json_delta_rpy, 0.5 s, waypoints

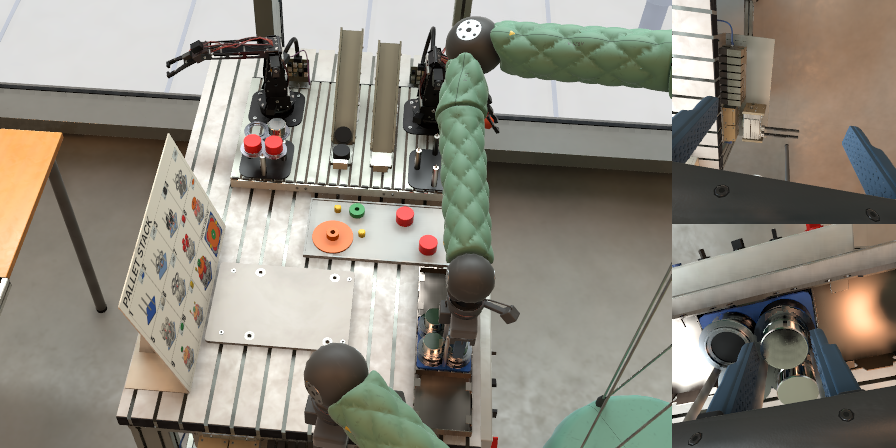R 534 117 50, 0 0 -100, -11 99 0, 46. L 698 483 276, 0 0 -100, 0 100 0, 110. Base. Camera 566 1105 1601, 13 -61 -78, -98 -20 0

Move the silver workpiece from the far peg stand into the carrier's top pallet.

{"right": {"position": {"x": -3.9, "y": -82.4, "z": 31.8}, "grip": 0.45}, "left": {"position": {"x": -0.5, "y": -0.5, "z": 0.6}}}
